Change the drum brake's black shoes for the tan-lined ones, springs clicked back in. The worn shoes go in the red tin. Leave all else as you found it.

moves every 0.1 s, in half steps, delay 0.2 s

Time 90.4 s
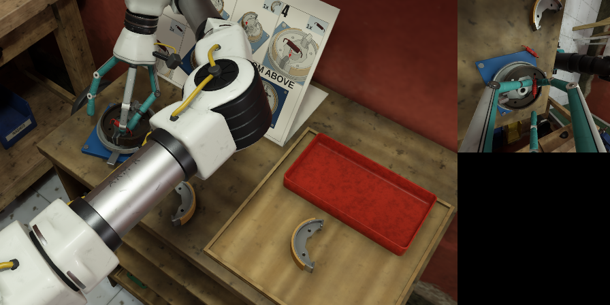C554 R446695411479590461418463457057t500492697i509508698m428542700e497621358

R545484523513532482500
R547492524514536481500
R547494524514538481500
R547496524515538482500
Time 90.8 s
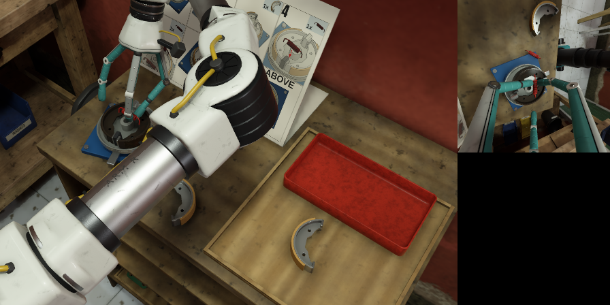C554 R452691415482593469410472467057t500492697i510509698m428542700e498616355

R547496524516538484500
R549500523516538484500
R547510524517538486500
R545524523516538487500
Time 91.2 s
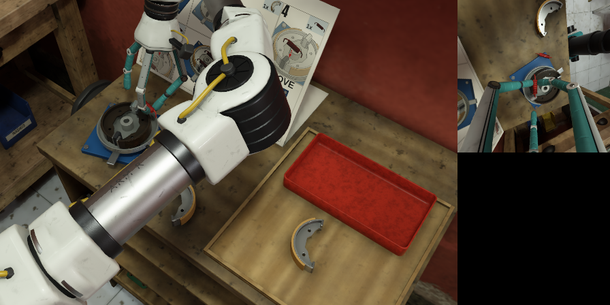C554 R461691420486597481402483486057t500492697i510509698m428542700e501613350

R532548517513528491500
R519564510508518493500
R506568503
R501556502
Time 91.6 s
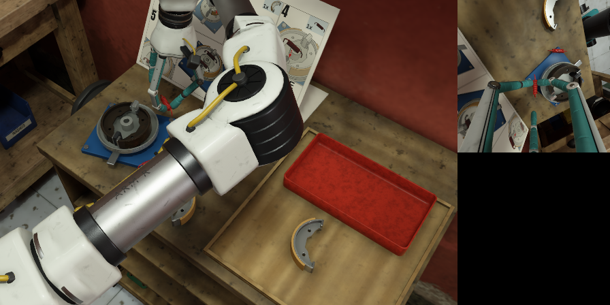C554 R468696424490599491401490504057t500492697i510509698m428542700e505612346

R497534499
R497516499
hold
hold
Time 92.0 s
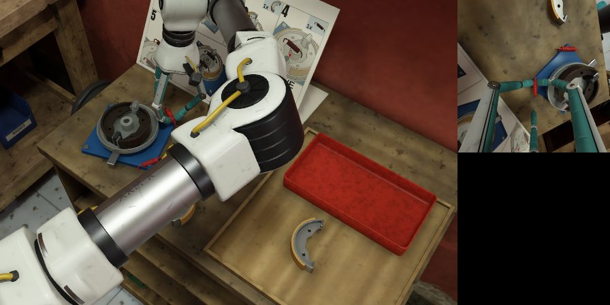C554 R469705424491599492401491507057t500492697i510509698m428542700e506617346

hold
R500502500501502502500
R502506499
R504512498
R502512499500502500500
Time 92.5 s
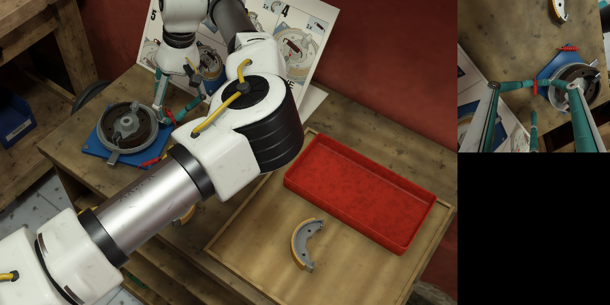C554 R469706424491599492401491507057t500492697i510509698m428542700e506617346

R500510500
hold
hold
hold
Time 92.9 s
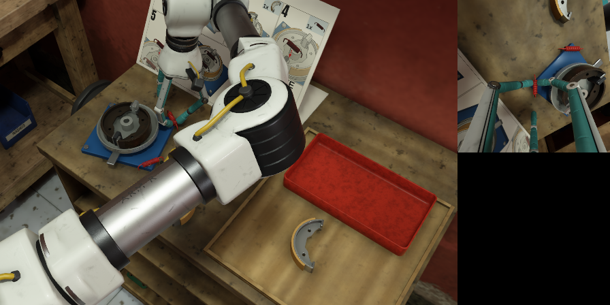C554 R470708424490599493401490508057t500492697i510509698m428542700e506619346

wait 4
R497496499
hold
hold
hold
Rt500491500i505503500
Rt500488500i509505500
Rt500489499i511507500
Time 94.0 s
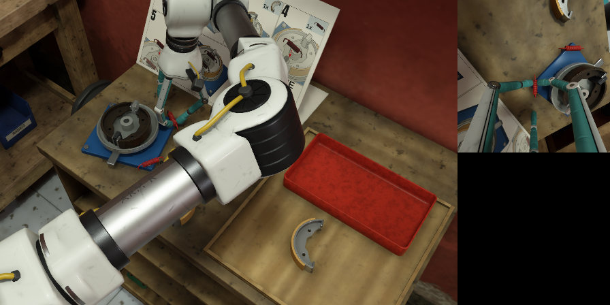C554 R470708425490599493401490508057t500492697i510509698m428542700e506619346

Rt500495501i505502501
Rt500501502i499497501
Ri496495501
hold
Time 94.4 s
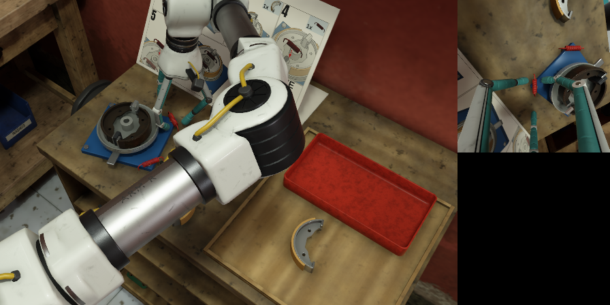C554 R470708425490599493401490508072t500480697i520514699m428542700e506619346

Ri498498500
hold
hold
R497478499t500498501i501500500m504498500
R496454497m509495500e498478496
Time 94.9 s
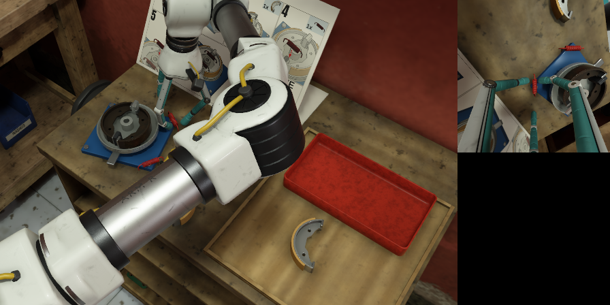C554 R470708425490599493401490508067t500482699i515509699m428542700e506619346

R496422497m509495499e497460490
R491404496501500497500m509494500
R466404496500504491500m510494500
R434420493500510484500m511494500
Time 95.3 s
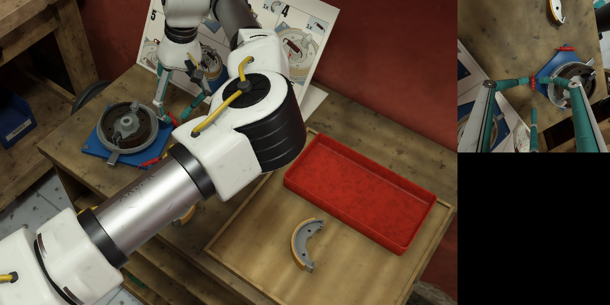C554 R470700424490599493401490508061t500480700i516509700m437537699e506615345

R400450489498516476500m510494500
R379474487500520470500m510494500
R369492485501522468500m510494500
R367498486503522469500m510494500
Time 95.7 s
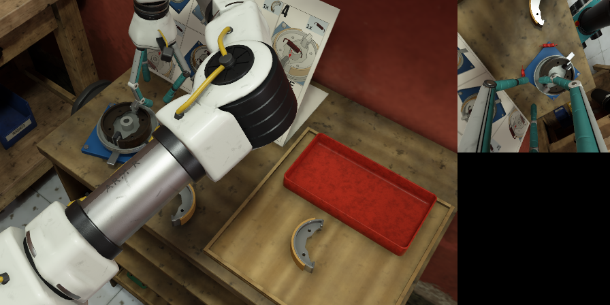C554 R460688423499600493401500514052t500480700i516509700m449529699e502605347

R376504486504520470500m510494500
R390512487503518473500m511494500
R423524492503514480500m511494500
R457532496m511494500
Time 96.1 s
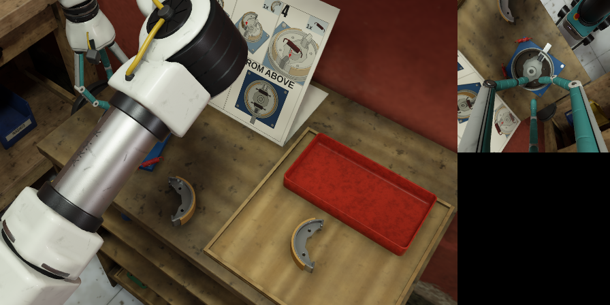C554 R439688421516598494405517526042t500480700i516509700m462522700e487597357

R483524498m511494500
Rm511494500
Rt500501500i499500500m501499500
Rt500505498i494497498m504498498
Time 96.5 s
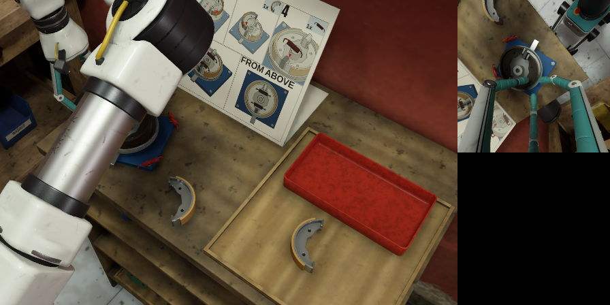C554 R433693421523597494408524531032t500480700i516509700m475514700e478595364

Rt500500499i501500500m504497500
Rt500499500i502501500
R497506499t500497501m503498501
R500520500498500501500
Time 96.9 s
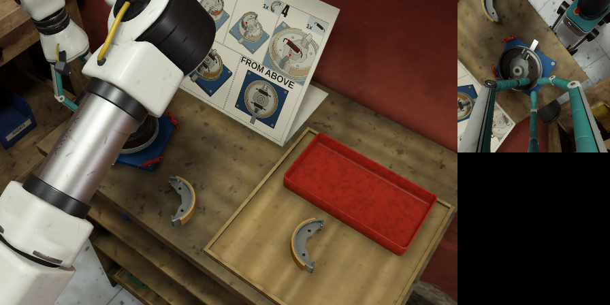C554 R433693421522597494408523531024t500482699i514508699m481511699e478596364

R500532500
R500534500
R499526498
hold
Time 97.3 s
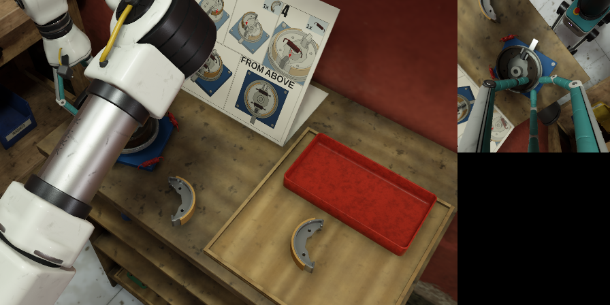C554 R433697421522597493408523531026t500481699i517510699m483509699e479597364

R496506497
hold
hold
R497498499
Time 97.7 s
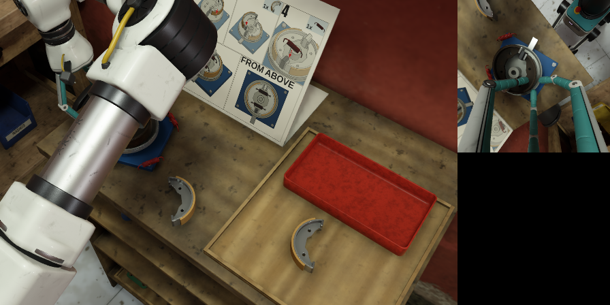C554 R433699421522597493408523531026t500481699i517510699m483509699e479599365

Rt500503500i498499500m503499500
R497500499t500505500i496498500m504498500
Rt500505500m504498500
R497502499t500505500i496498500m504498500
Rt500505500i496498500m504498500
R497502499501500502500t500506500i496498500m504498500
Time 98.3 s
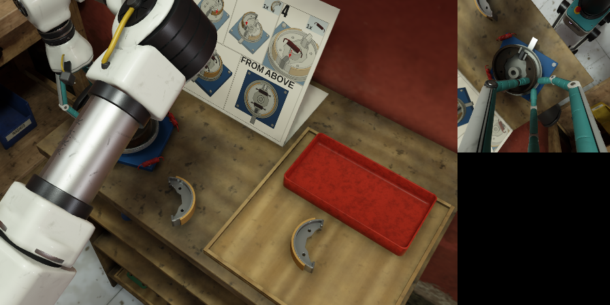C554 R433699421522597493408523531019t500484700i514508699m486508699e479599365

Ri496498500m504497500
Rt500507499i496497500m500499500
Rt500507499i501500500
Rt500507499m499500499
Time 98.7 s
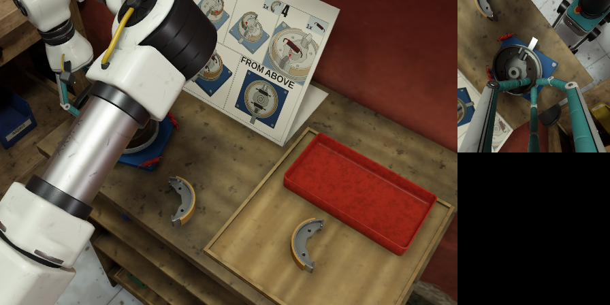C554 R433699421522597493408523531013t500486700i510507700m490507700e479599365

Rt500506499
Rt500507500
hold
Rt500507499
Rt500505498i497497499m503498499
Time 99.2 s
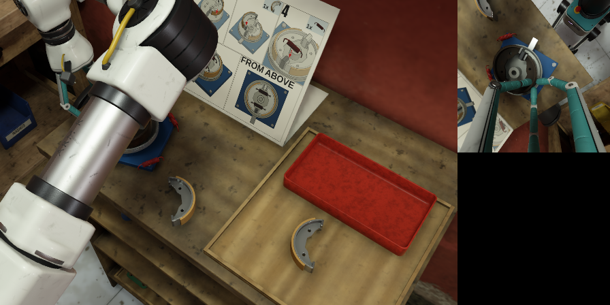C554 R433699421522597493408523531012t500489700i511507700m489507699e479599365

Rt500509496i491494497m508495497
R496506500t500513495i486491495m513492495
R496502500t500514495i487492494m512492495
R496482500i492492495m508492496e498490496
R500458500i494491496m505492497
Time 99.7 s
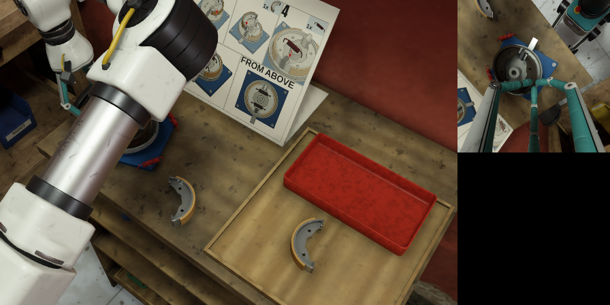C554 R433699421522597493408523531006t500491700i507506699m493506698e479599365

R517430493i495490497m505491497
R539418483
R573436471
R606462460i492490496m508491496
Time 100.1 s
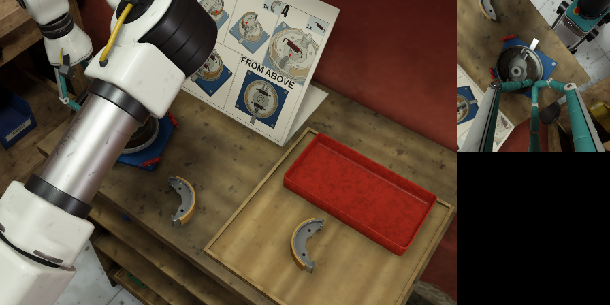C554 R433694421521597493407522531004t500491700i505507698m494507698e479596363

R631488451t500509497i495490497m506491497
R646510445t500505499i498491499m504492499
R644520446t500505498i498496500m504497500
R634512449t500507497i495496498m506497498e571512418
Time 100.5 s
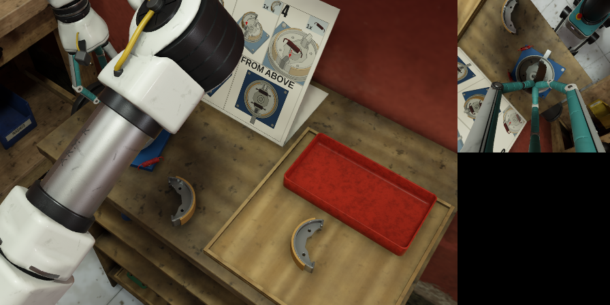C554 R446683416521598495407521531000t500496698i503505696m495504696e490591352

R490496499500500500500t500509497i492494497m508495497e495502507
Rt500510496i491493496m509494496
Rm509494496
R474498510
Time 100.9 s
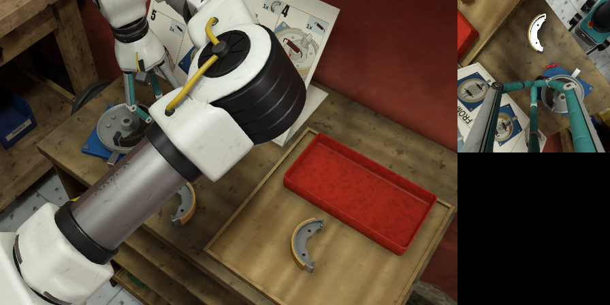C554 R467686408520598494407521531000t500496698i504504697m494504697e501593340

hold
Rt500498501i504500502m497502502
Rt500501501i500498502m500500502
hold
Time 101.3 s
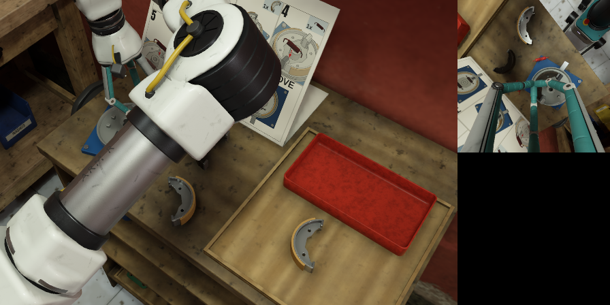C554 R458686412521598494407522531000t500496698i504504697m495504697e496593346

R502500499t500494500i504501501m497501501
R522504499499506498500t500488500i510504500m492504500
R548512501499512498500t500487500i511506500m490505500
R583522502501522497500
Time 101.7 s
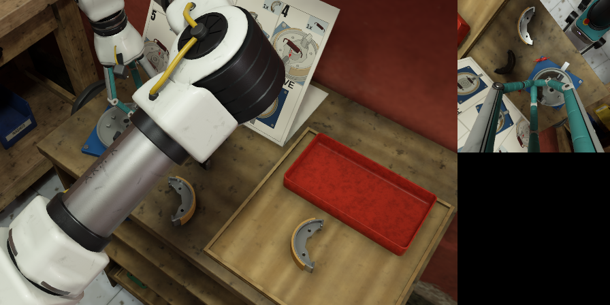C554 R459686412520598494407521531001t500494700i506504700m493504700e497593345

R607532503501526497500
R608546502501526497500
R592556502499522498500
R557560500
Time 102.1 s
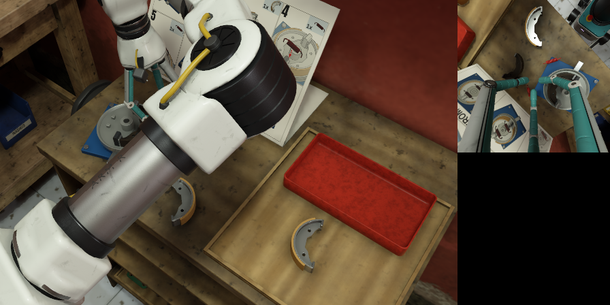C554 R470689412521597492411522540025t500481700i516510700m483509700e501596342

R528554501
R506534499502502499500
R497516499
hold
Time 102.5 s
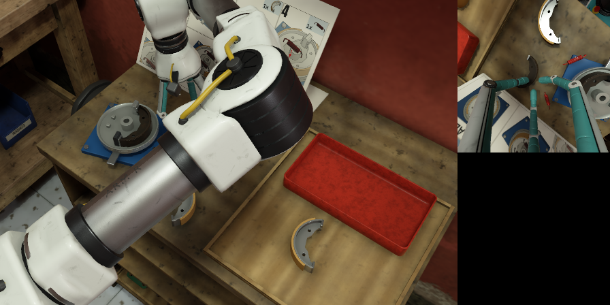C554 R483699412520597489415523548026t500481700i517510700m483509700e505602341

hold
hold
R496510500500498500500
R495520498500496500500
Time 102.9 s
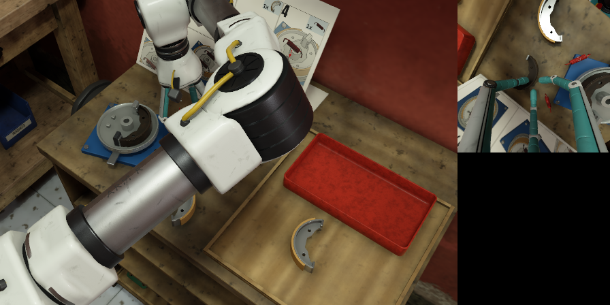C554 R483701412520597490416523548026t500481700i517510700m483509700e505603341

R495528498
R495528498500496500500
R496524500
R497520499
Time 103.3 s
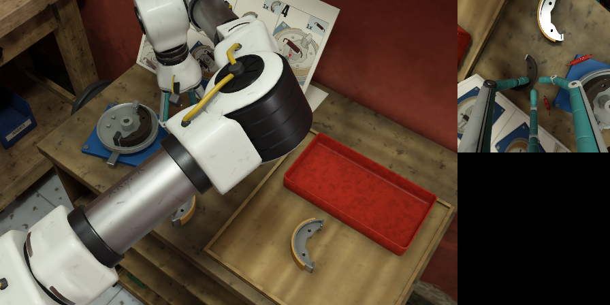C554 R482705412520597490415523547026t500481700i517510700m483509700e505604342

R497514499
hold
R497500499
hold
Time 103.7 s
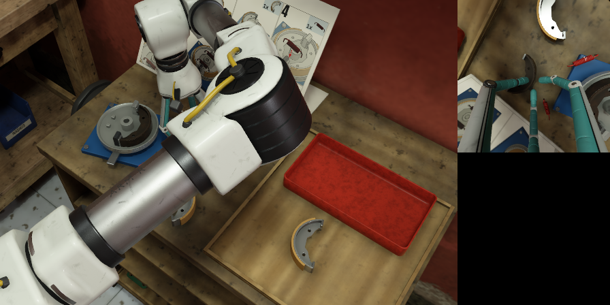C554 R482708412520597490414523546026t500481700i517510700m483509700e505606342

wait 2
Rt500503500i497498500m503499500
Rt500506500i495497500m505498500
hold
Rt500506500i495497500m504497500
Rt500506500i495497500m504497500
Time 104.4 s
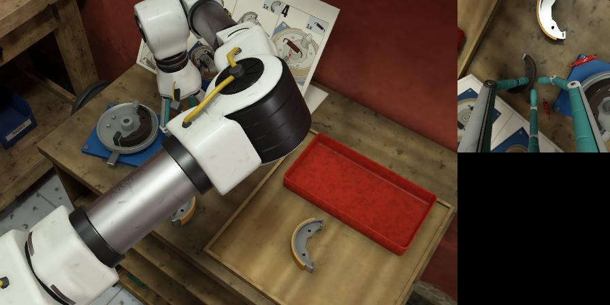C554 R482708412520597490414523546021t500482700i514508700m486509700e505606342

Rt500507500i495497500m504497500
Rt500507499i495497500m505498500
Rt500508499i499499500m501500500
Rt500505498i496497498m503498499
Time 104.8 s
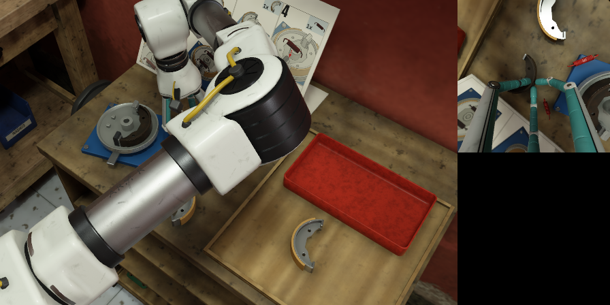C554 R482708412521597490414523546010t500487701i509505700m490505700e505606343

Rt500509497i492494496m507494497
Rt500513495i487491493m512491494
Rt500514495i487491494m512491494
Ri489491495
Ri490491495
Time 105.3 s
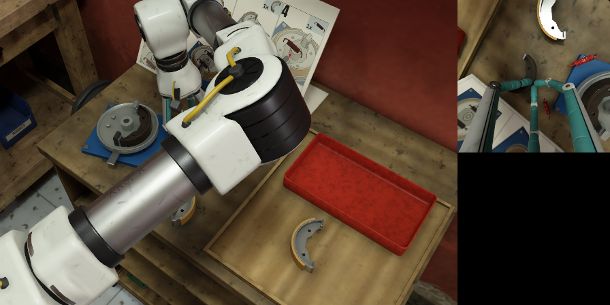C554 R482708412521597490414523546003t500489700i504504699m495504699e505606343

Ri489491495m511492495
hold
R497500499
R497498499
R497496499
R497494499
R497492499
R497488499
R497484499
R497476499
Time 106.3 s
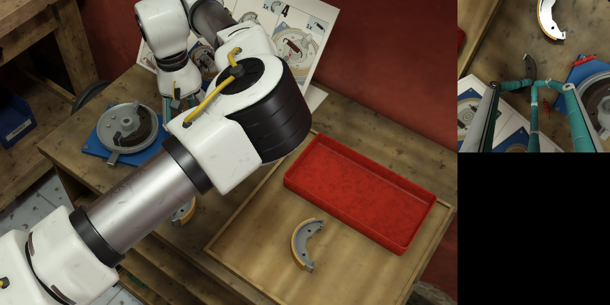C554 R482708412520597490414523546003t500489700i504505699m495505699e505606342

R497470499e497484495
R497468499
R497470499
R497478499
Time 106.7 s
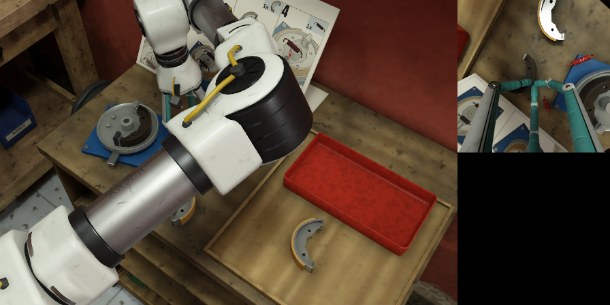C554 R482705412520597490414522546003t500489700i504505699m495505699e505605342

hold
hold
hold
hold
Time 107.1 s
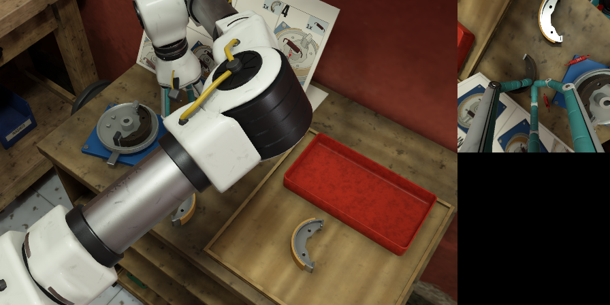C554 R482701412520597490414522546003t500489700i504505699m495505699e505602341

hold
hold
R499496498
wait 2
R497474499
R499450498
R511422492
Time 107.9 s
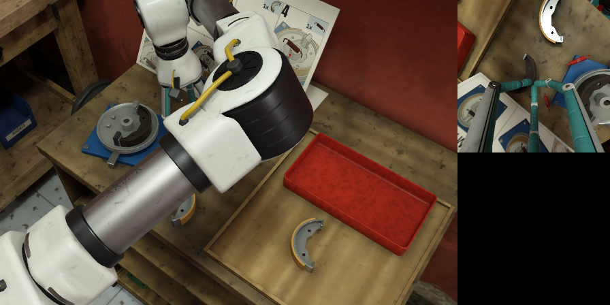C554 R482701412520597490414522546003t500489700i504505699m495505699e505602341

R529412482499498498500
R561430469499496498500
R592460456499494498500
R614486446500494500500
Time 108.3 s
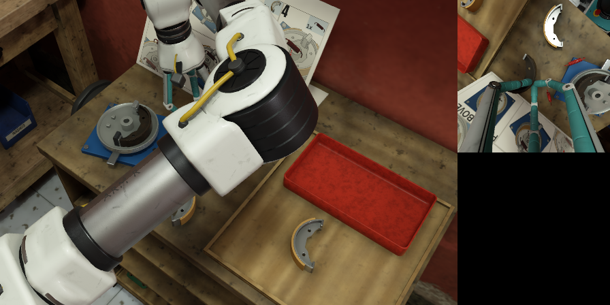C554 R485689411521597490414523546003t500489700i504505699m495505699e505598337

R623496441500494500500e545516416
R624496439500492500500e542520415
R622494440499492498500e542534418
R623496437499492498500e540542419
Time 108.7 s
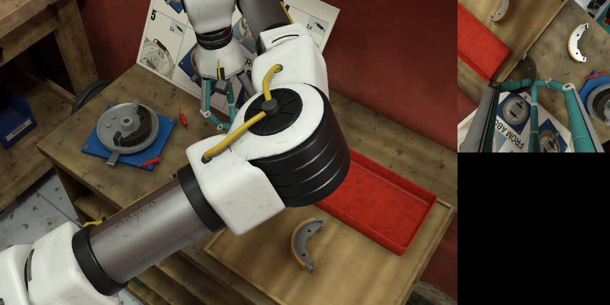C554 R504687402521597491412522543003t500489700i504505699m495505699e512599324

R621498438499494498500
R621496438499494498500
R621494438499492498500
R623496437499492498500
